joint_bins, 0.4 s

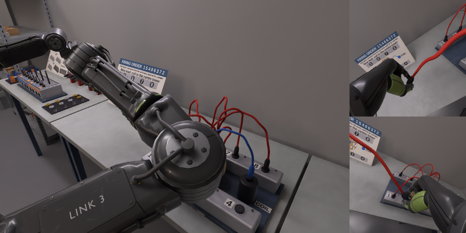R joints 105 30 -75 113 70 -97 92, 467 -46 303, 7 18 -98, 99 -16 4, 4, tips 16 33 124, 16 59 126, 7 45 63, -10 43 56, -22 42 51. L joints 114 58 -96 92 91 -71 36, 548 283 280, -7 -15 -99, -100 5 6, 4, tips 15 -33 124, 16 -59 125, 7 -45 62, -10 -43 56, -22 -41 51. Torso joints 433. Base. Camera 146 -484 602, 65 57 -50, 65 -76 -2

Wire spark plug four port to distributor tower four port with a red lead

121 166 154 126 142 150 109 0 128 128 128 128 128 128 128 128 128 128 128 128 128 128 128 120 97 146 102 148 138 140 0 128 128 128 128 128 128 128 128 128 128 128 128 128 128 128 128 128 128 128
